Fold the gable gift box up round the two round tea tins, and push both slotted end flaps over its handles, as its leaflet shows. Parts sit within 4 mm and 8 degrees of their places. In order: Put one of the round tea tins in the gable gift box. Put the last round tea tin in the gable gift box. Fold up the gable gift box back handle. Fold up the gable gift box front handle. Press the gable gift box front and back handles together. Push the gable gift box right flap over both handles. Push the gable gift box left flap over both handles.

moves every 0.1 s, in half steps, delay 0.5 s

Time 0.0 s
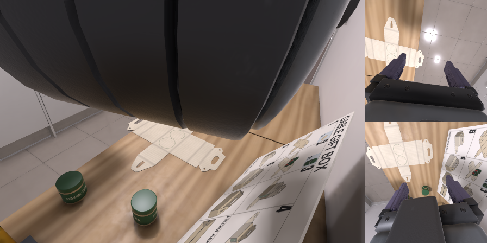C534 R523540353499600498586500449094e497502266 L437553382500600500414500551094e387508306

hold
R497502496 L499500496500502500500
R495504493 L499500492500504500500
R487510484500498500500 L497502482500510500500
R480514475500496500500 L496502474500516500500
R470522464500494500500 L496504462500522500500
R463526458500492500500 L494508454500526500500
R460530456500492500500 L494512448500530500500
R461534458500492500500 L494514448500532500500
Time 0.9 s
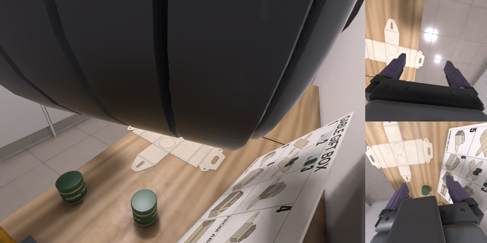C534 R522541351499600498586500449094e496502264 L437553380500600500416500555094e386508304

R461536458500490500500 L494518450500532500500
R461538458500490500500 L496522450500532500500
R459538458500492500500 L497524448498532500500
R461540460500492500500 L500526449500532500500
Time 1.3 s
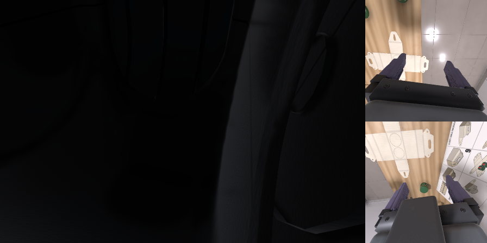C534 R514547342499600498589500454094e492506254 L436555370500600500428500570094e382508297

R464542463500492500500 L498530450500532500500
R466544465500492502500 L496532450500532500500
R470544466500492502500 L496534450500532500500
R470546466500492500500 L496536450500532500500
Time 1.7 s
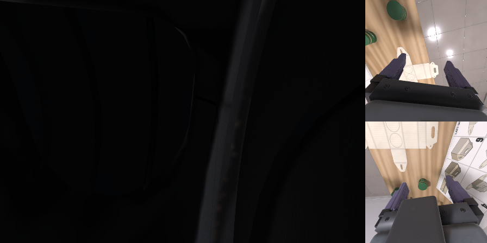C534 R505555333500600498592499460094e489508243 L435559359500600500448500585094e377507289

R468546467500492500500 L496536452498532500500
R470546466500490500500 L498536454500532500500
R471546470500490500500 L498540454500532498500
R473548472500492500500 L496542454500532498500
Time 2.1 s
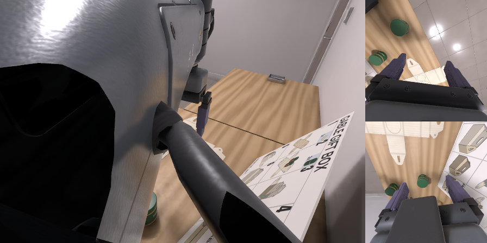C534 R497566324499600498594500467094e488508234 L434567346499600500473499596094e370506285

R475550472500492500500 L498542454500532500500
R477550471500492500500 L499542456500532500500
R477552471500492500500 L501542457500530498500
R477556473500494500500 L503546455498528500500
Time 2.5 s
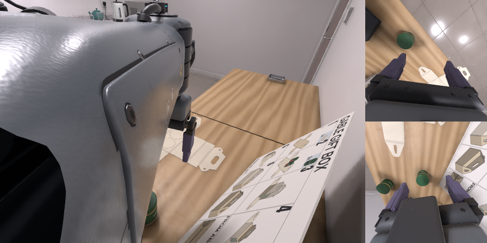C534 R491575318500600498596499473094e489508227 L434575337499600500495500600094e362504285

R482558479500496500500 L503552457498526500500
R490560487500496502500 L502558465500524498500
R495562495 L496564478500516500500
R498560498 L496566490500506500500
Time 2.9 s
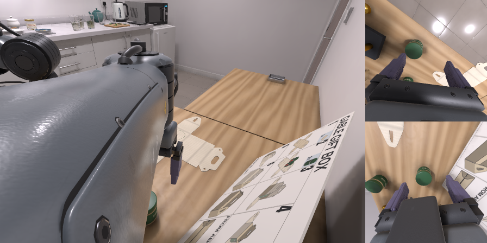C534 R485588311500600498598499479094e491507224 L434586326500600501521500598094e355503290

R502552500 L502560498
R500544500 L502550498
R498532500 L502538500
R498520500 L502524498
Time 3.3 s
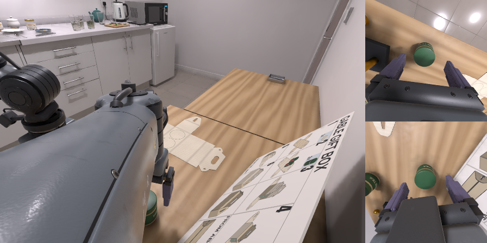C534 R483600309500600497598500481094e491507226 L433597319499600500535500594094e355503298

R500510500 L500512498
hold
hold
R500500500500500500495 L500500500500500500495
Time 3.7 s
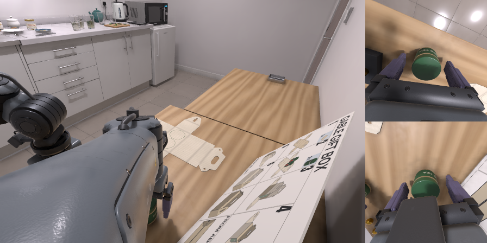C534 R483610309500600498598500481094e490508231 L434609319499600500535500594094e360505301

L500500500
hold
L502498500500500500495
R500500500500500500495
L500500500500500500495
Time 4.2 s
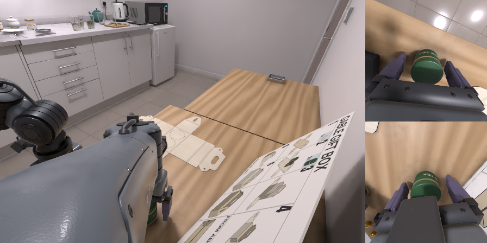C534 R483611309500600498598500481094e490508231 L434610319500600500535500594094e361505301

R500500500500500500495
L498500500500500500495
R500500500500500500495 L500500500
L500500500500500500495
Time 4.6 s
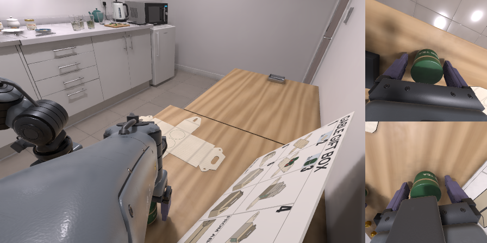C534 R483611309500600498598500481085e490508231 L434610319500600500535500594085e361505301

R500500500500500500495
L500500500500500500495
R500500500500500500495
L500500500500500500495
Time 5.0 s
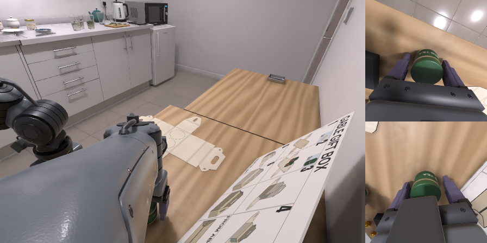C534 R483611309500600498598500481075e490508231 L434610319500600500535500594075e361505301

R500500500500500500495
L500500500500500500495
R500500500500500500495
hold
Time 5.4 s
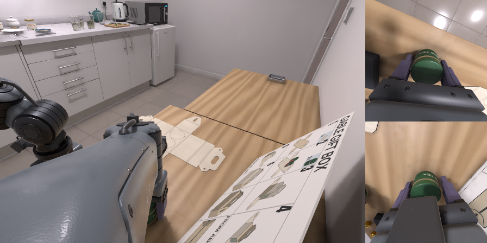C534 R483611309500600498598500481065e490508231 L434610319500600500535500594065e361505301

hold
L500500500500500500495
R500500500500500500495
hold
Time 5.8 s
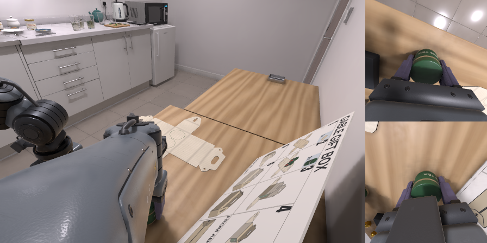C534 R483611309500600498598500481058e490508231 L434610319500600500535500594058e361505301

hold
R500494500 L500492500500502500500
R500488500500498500500 L500482502500504500500
R498480502500496500500 L500466502500508500500
R498470502500496500500 L503448504500510500500
R498458500500494500500 L503434504500512500500
R500450498500494500500 L503428504500518500500
R500448500500494500500 L505430505500524500500
R500448500500492498500 L506436509500530500500
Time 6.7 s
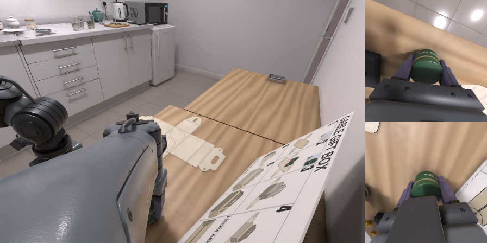C534 R483609309500600498598500482058e491508230 L434607319500600500537500593058e359504301

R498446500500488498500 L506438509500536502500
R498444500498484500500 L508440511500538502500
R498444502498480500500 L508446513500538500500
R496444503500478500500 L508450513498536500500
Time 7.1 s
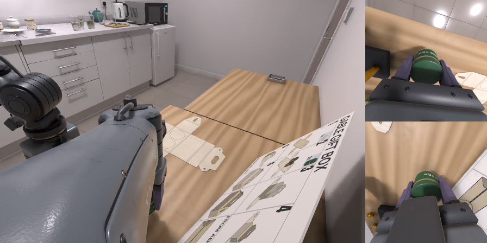C534 R482600309500600498599500486058e491507225 L434593319500600500548500588058e354503299

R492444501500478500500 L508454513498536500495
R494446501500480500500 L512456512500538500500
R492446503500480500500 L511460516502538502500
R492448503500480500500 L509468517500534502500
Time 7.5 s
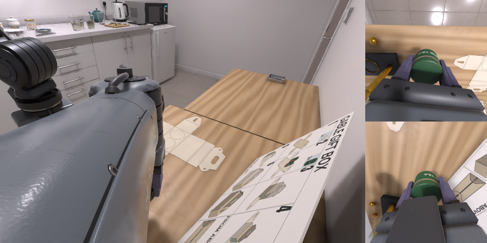C534 R482587309500600498600499497058e492507222 L435579322500600501570499571057e355503295

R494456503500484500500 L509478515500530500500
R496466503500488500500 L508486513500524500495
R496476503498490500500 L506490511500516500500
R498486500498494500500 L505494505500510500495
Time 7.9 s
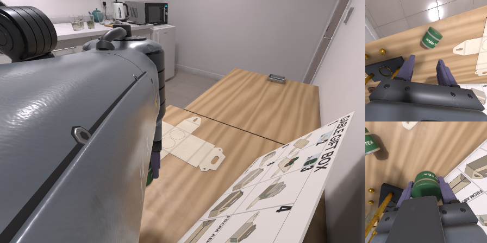C534 R480575310501600498599499513058e491507219 L437569325500600500588499548053e364505285

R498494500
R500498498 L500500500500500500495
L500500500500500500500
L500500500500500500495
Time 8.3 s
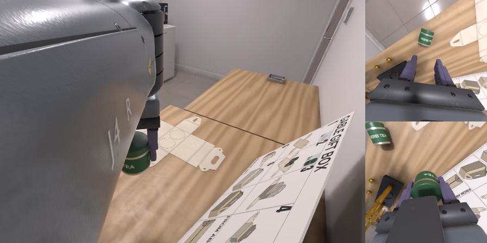C534 R479566310501600498597499526058e488507219 L439564328500600500596500528043e371505280

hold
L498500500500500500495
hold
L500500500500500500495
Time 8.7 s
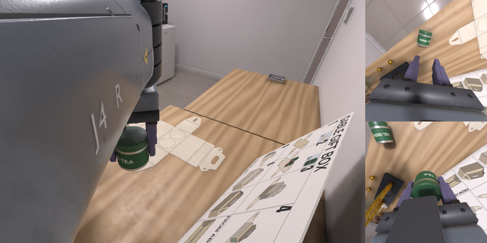C534 R479565310501600498596500526058e488507219 L439564328500600500596500526033e372505280

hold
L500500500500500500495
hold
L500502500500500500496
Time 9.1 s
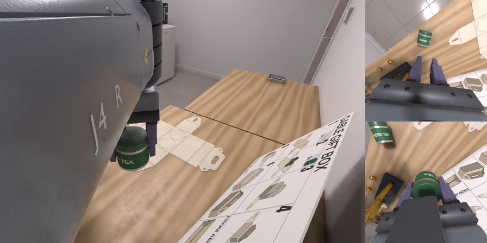C534 R479565310501600498596500526058e488507219 L439564328500600500597500526023e372505280

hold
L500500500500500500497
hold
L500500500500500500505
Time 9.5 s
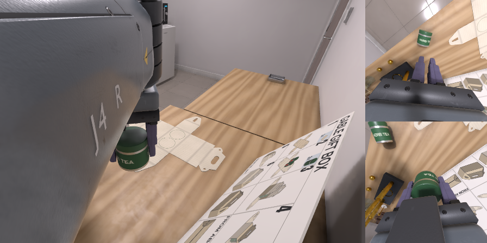C534 R479565310501600498596500526058e488507219 L439564328500600500597500526013e372505280

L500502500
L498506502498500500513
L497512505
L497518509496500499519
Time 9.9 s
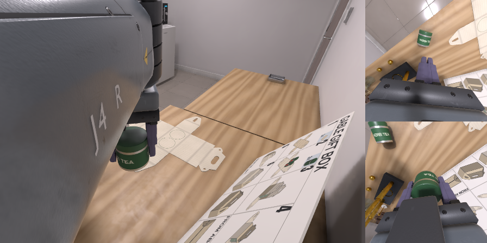C534 R479565310501600498596500526058e488507219 L439564328500600500597500526001e372505280

L496526511494502499500
L496532511493502497523
L494536513493502497500
L492538513492502499523
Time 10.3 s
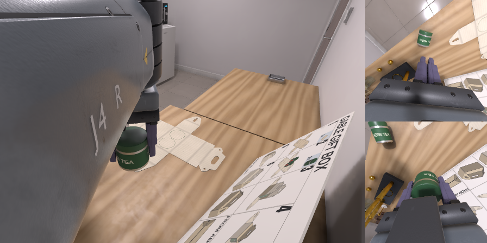C534 R479565310501600498596500526058e488507219 L439565328500600499597500526014e372505281

L494536511492502499500
L494536511491502497523
L492536511491502497500
L492536513491502497510e509502515
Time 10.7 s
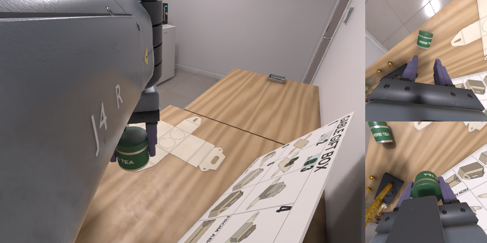C534 R479565310501600498596500526058e488507219 L438571331501600495597500525051e373506284

L494536511489502498500
R500500500 L495534509488500498500
L496532511485502496500
L495532509483502497500
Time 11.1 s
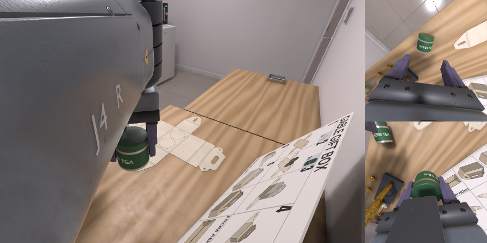C534 R479565310501600498596500526058e488507219 L436579333502599488597500523088e374507289

L497532509483502497500
L497532509483502497500
L495532507483502497500
L496532503481502497500
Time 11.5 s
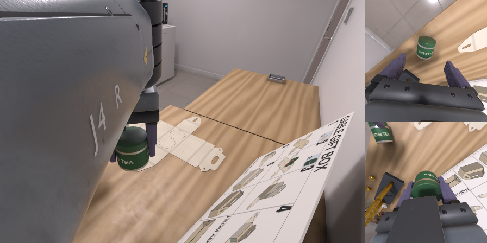C534 R479565310501600498596500526058e488506219 L435587336504598480597501522094e379508293

L498532498485502496500
L501532496
L500536490
L501536484
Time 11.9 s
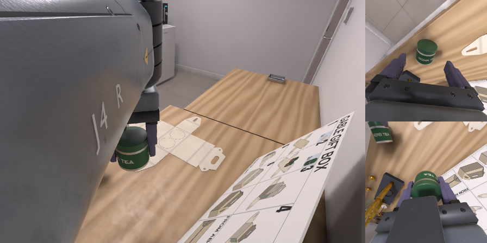C534 R479565310501600498596500526058e488506219 L434595338506594467598500520094e385508301

L503534483
L501528484
L502520488
L502512489
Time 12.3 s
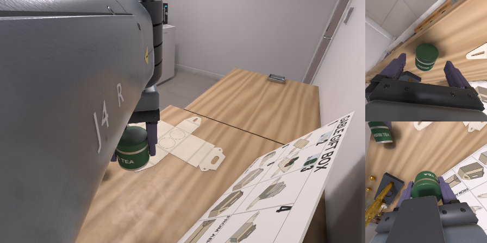C534 R479565310501600498596500526058e488506219 L434602337508591459598500519094e386507308

L503506495
hold
L500500500
hold
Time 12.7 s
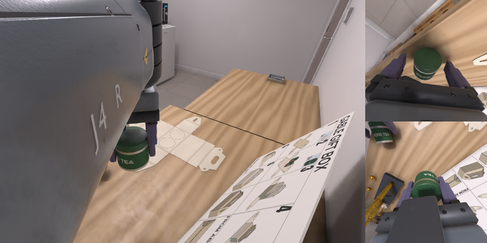C534 R479565310501600498596500526058e488506219 L434609334508591459598500519094e385507309

L498500500500500500460
L500500500500500500460
L500500500500500500460
hold
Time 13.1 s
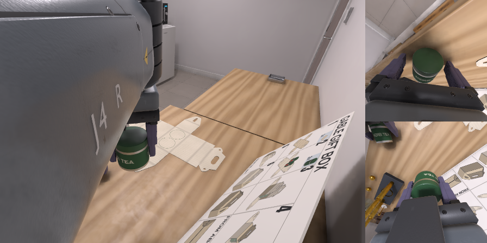C534 R479565310501600498596500526058e488506219 L435610333508591459598500519094e385507309

L500500500500500500460
L500500500500500500460
L500500500500500500460
L500500500500500500490
L500500500500500500490
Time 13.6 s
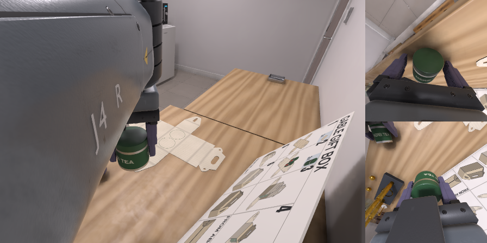C534 R479565310501600498596500526058e488506219 L435610333508591459598500519074e385507309

L500500500500500500490
hold
hold
hold
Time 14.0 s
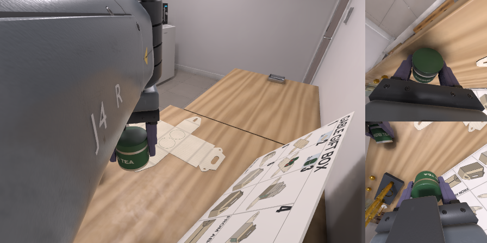C534 R479565310501600498596500526058e488506219 L434610333508591459598500519060e385507309

hold
L500496502502500502500
L500490502504502501500
L501480504508506501500
L501472506512510502500
L502464510516514501500
L502462512520516501500
L504464512520518501500
L504468510520520499500e466498487
L506472509519520495500
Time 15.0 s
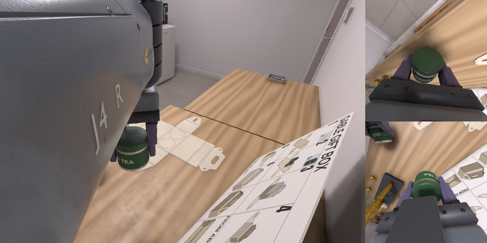C534 R479565310501600498596500526058e488506219 L435607333506593464599500516060e382508305

L503476508519520493500
L506480509517522493500
L510482511517522493500
L512482512517522493500
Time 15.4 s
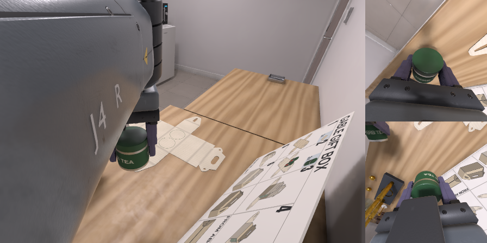C534 R479565310501600498596500526058e488506219 L435599336501597477600499504060e375507302

L512482510517522493500
L512482510519520493500
L514484510519520493500
L511486508517522493500
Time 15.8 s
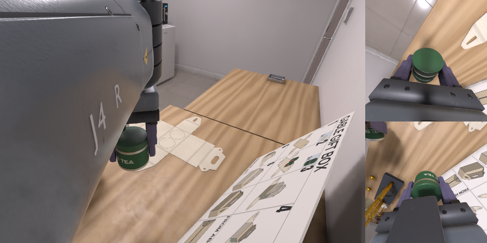C534 R479565310501600498596500526058e488506219 L436594338503600491599496487060e365506304

L513486508517522493500
L511486508519522493500
L511484508519522493500
L511484506517522493500
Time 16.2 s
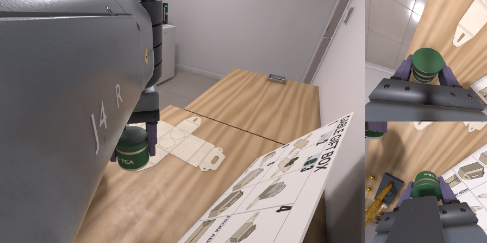C534 R479565310501600498596500526058e488506219 L439590340508600504595494470060e358503312

L513484504517520491500
L511482504519520493500
L509482503519522493500
L511480502517522491500
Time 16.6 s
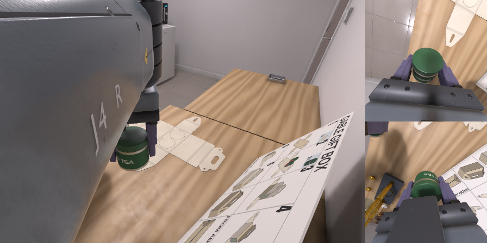C534 R479565310501600498596500526058e488506219 L441587342514598516589495454060e352499322

L510480500516520489500
L510480500514518486500e486486516
L508478499513518482500
L508476497513518480500
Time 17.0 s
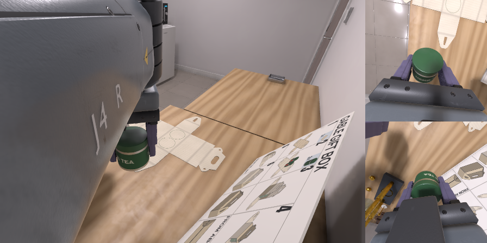C534 R479565310501600498596500526058e488506219 L444584342523594526580498440060e350494331

L508476499513518480500
L510474498511518480500
L510474496511516480500
L508474497513516480500
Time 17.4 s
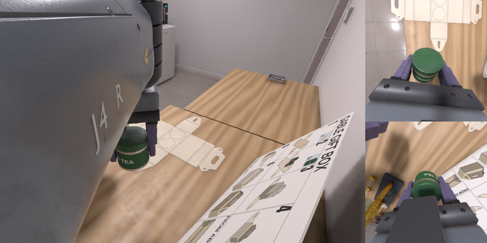C534 R479565310501600498596500526058e488507219 L446579343536587533569498428060e347490336

L507474495513518480500
L507474495511518480500
L507472495511518480500
L507472493513518480500
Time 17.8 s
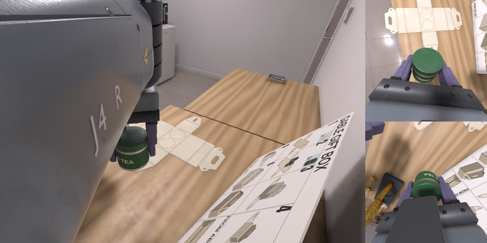C534 R479565310501600498596500526058e488507219 L447574342553578534558495419060e343487337

L505472493513516480500
L505472491511516480500
L503472493511516482500
L503476493510516484500
